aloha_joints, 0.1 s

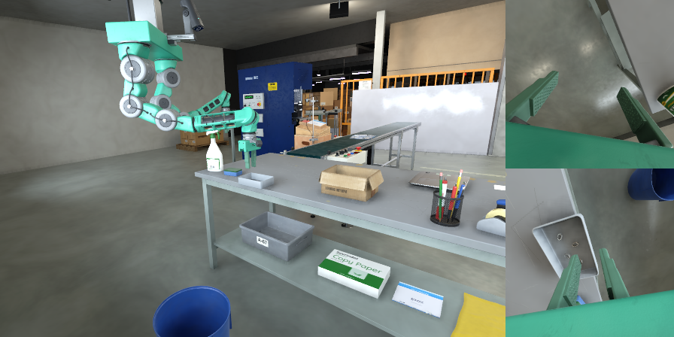R joints 3 -13 66 43 141 117 1, 491 -259 787, 0 0 -100, -68 -73 0, 32. L joints 39 -25 61 80 111 158 72, 322 494 897, 0 0 -100, 0 -100 0, 104. Torso joints 277. Base. Camera 496 -1540 1102, 0 97 -24, 100 -1 -4
[0.677, -0.433, 1.069, 1.397, 1.940, 2.759, 1.263, 1.00, 0.045, -0.234, 1.147, 0.746, 2.453, 2.040, 0.020, 0.31, 0.277, 0.000, 0.000, 0.000]

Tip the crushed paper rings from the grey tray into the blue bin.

[0.677, -0.433, 1.069, 1.396, 1.940, 2.759, 1.263, 1.00, 0.053, -0.218, 1.088, 0.745, 2.504, 1.965, 0.044, 0.31, 0.277, 0.000, 0.000, 0.000]
